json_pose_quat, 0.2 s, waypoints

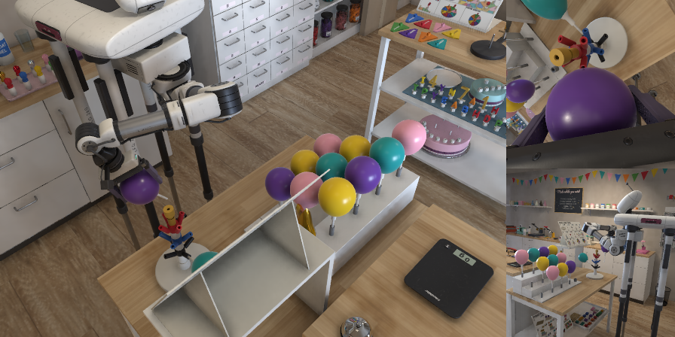R 436 -337 1114, 23 29 -93, -54 -75 -37, 106. Base. Camera 1250 -767 2004, -47 54 -70, 78 63 -5
{"arm": {"position": [0.436, -0.337, 1.114], "rotation": [0.177, -0.934, 0.303, -0.065], "gripper": 0.106}, "base": [0.000, 0.000, 0.000]}

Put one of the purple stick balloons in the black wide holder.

{"arm": {"position": [0.447, -0.383, 1.084], "rotation": [0.211, -0.904, 0.370, -0.041], "gripper": 0.101}}
